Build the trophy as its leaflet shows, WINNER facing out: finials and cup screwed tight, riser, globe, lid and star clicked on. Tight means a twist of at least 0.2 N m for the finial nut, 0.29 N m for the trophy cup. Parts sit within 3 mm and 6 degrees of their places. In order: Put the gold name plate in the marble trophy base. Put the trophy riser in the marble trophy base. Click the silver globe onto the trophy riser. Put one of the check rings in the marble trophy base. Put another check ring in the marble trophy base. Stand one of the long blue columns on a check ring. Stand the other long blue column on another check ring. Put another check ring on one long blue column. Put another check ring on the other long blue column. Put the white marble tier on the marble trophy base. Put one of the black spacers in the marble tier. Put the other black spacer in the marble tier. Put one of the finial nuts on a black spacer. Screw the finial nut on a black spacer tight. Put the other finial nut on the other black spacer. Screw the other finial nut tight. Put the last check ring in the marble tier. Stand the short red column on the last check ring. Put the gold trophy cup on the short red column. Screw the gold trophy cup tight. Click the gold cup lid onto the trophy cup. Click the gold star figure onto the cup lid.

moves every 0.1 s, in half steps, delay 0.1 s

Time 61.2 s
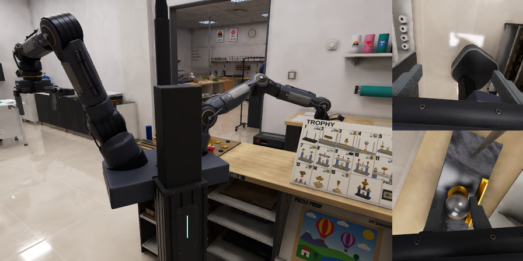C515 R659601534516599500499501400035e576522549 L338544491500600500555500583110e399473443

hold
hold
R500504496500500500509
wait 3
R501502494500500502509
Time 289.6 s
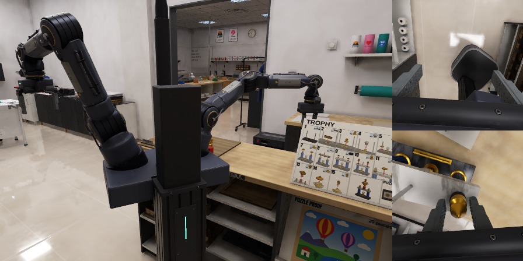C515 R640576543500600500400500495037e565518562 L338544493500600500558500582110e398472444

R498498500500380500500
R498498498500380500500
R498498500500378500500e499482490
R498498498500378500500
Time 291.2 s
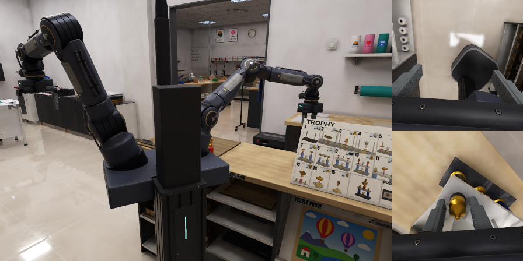C515 R640576543499600500595501530037e564504552 L338544493500600500558500582110e398472444

R500498500500478500500
hold
hold
hold
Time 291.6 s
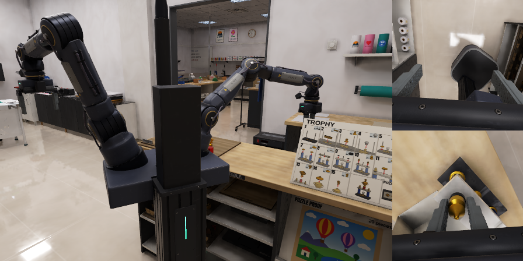C515 R640576543499600499589501545025e564504550 L338544493500600500558500582110e398472444

hold
R500498500500516500500
R498498500500544500500e499508510
R498498500500576500500
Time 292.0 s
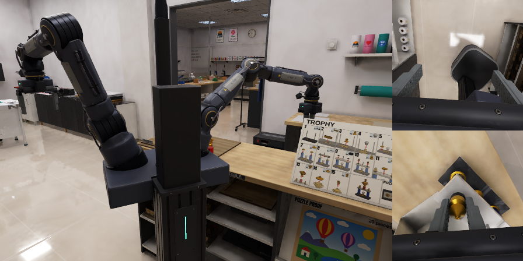C515 R640576543499600499593501537025e564504551 L338544493500600500558500582110e398472444

R498498500500600500500
R498498500500614498500e502516518
R498498500500622498500
R498498500500622500500
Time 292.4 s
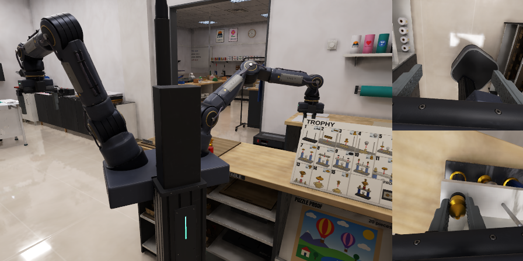C515 R640576543499600500590501457025e564507554 L338544493500600500558500582110e398473444

R498498500500622500500
R498498500500622500500e501518516
R498498500500622500500
R498498500498622500500
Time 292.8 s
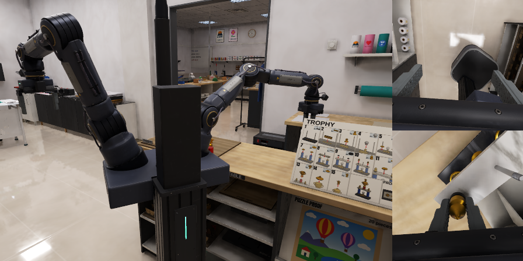C515 R640576543500600501535501406025e564509556 L338544493500600500558500582110e398473444

R498498500498620500500e501518514
R498498502500620500500
R498498502500620500500e501520514
R498500502500620500500
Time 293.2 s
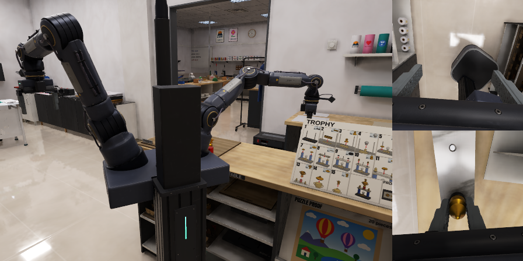C515 R640576543500600500452500412025e564513559 L338544493500600500558500582110e398473444

R498500502500622500500
R498500502500620500500e501520512
R500498502500620500500
R500498502500620500500
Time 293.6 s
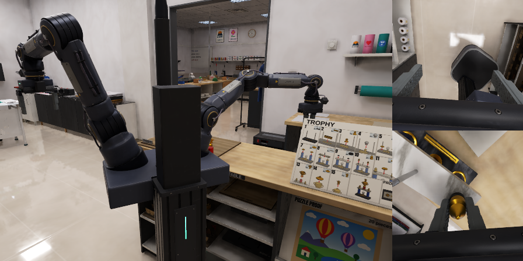C515 R640576542500600500402500480025e565517561 L338544493500600500558500582110e398473444

R498498504500622500500e501518510
R500498504500620500500
R500498504500622500500
R500498502500620500500e501516506
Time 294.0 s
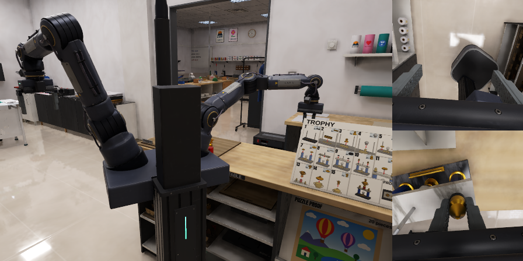C515 R640576543500600499421500561025e565520563 L338544493500600500558500582110e398473444

R500498500500624498500
R500498500500606500500
R502498500498584500500
R502498500498552500500e502512502
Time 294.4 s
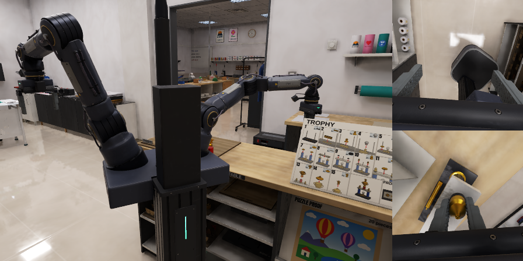C515 R640576543499600500489500599025e566523564 L338544493500600500558500582110e398472444

R502498500500522498500
R502498500500506498500
hold
hold
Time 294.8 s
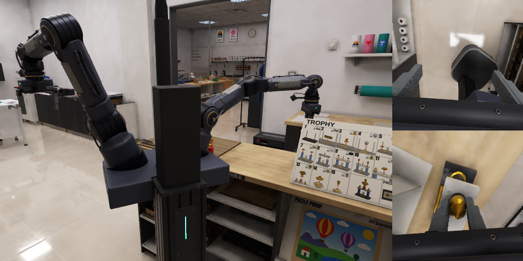C515 R640576543499600499505501600025e566524564 L338544493500600500558500582110e398473444

R502498500500498498515
R502498500500498498512
hold
hold
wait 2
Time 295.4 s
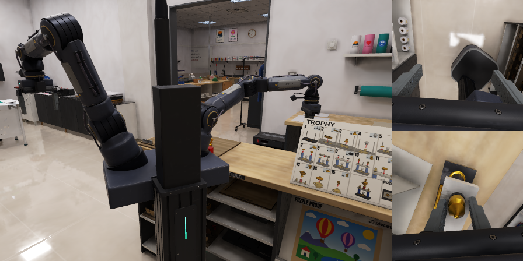C515 R640576543500600500505500600037e566524564 L338544493500600500558500582110e398473444

R498498498500484500500
R498498498500458500500
R498498498500428500500
R498500498500402500500e498492498
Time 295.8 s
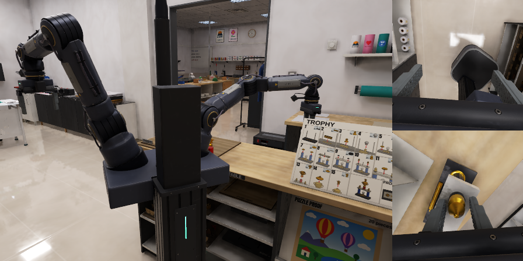C515 R641576543500600499485501599037e566523564 L338544493500600500558500582110e398473444

R498498498500386500500
R498498498500380500500
R498498498500380500500e501486494
R498500500500382500500
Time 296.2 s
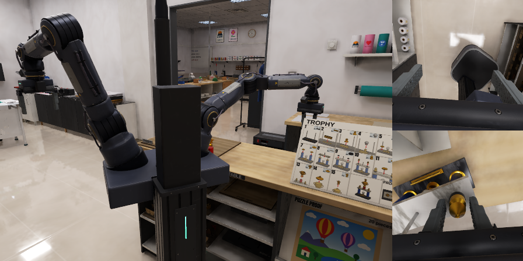C515 R640576543500600499419500559037e565520563 L338544493500600500558500582110e398473444

R500498500500380500500
R500498500502384500500e501486492
R500498498500380500500
R498500498500380500500
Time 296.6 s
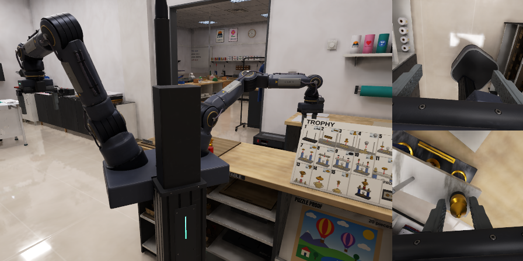C515 R641576543500600500402500478037e565517562 L338544493500600500558500582110e398473444

R496498500500382500500e497484492
R496496498500380500500
R498496498500380502500
R498496498500380502500e501486488
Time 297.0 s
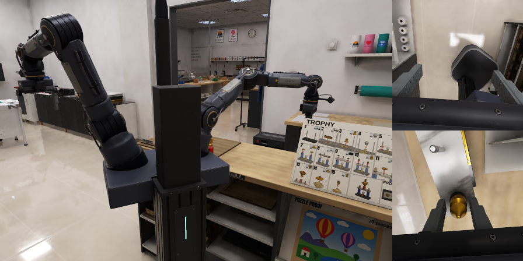C515 R640576543500600500452500412037e564514560 L338544493500600500558500582110e398473444

R500500498500382500500
R498500500500384500500
R498498498500384500500e499484488
R498498498500380500500
